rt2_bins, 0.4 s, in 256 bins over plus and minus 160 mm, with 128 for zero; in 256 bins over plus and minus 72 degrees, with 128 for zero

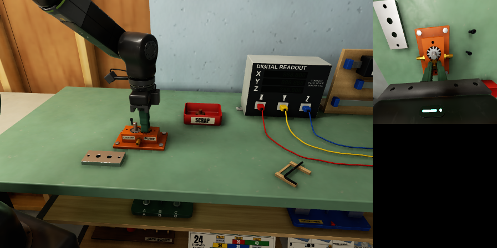R 472 -129 55, 1 0 -100, 95 30 1, 11. Camera -69 -455 415, 82 30 -49, 35 -94 2

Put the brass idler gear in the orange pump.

0 128 128 126 128 128 128 200
